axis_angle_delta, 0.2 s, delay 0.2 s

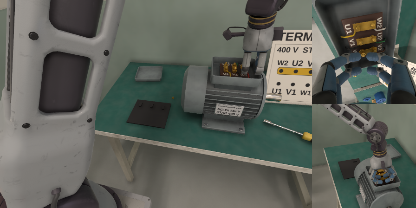R 803 -375 233, 16 -16 -97, 97 -14 18, 11, tips 19 -13 131, 18 13 131, -18 14 131, -18 -14 131. Base. Camera 275 -214 535, 70 24 -68, 25 -96 -7

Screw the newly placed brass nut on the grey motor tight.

position: 1.1 0.1 -0.1; rotation: -0.03 0.13 0.99 35.2; gripper: 1.1; index: 0.0 0.0 0.0; middle: 0.0 0.0 0.0; ring: 0.0 0.0 0.0
base: 0.0 0.0 0.0
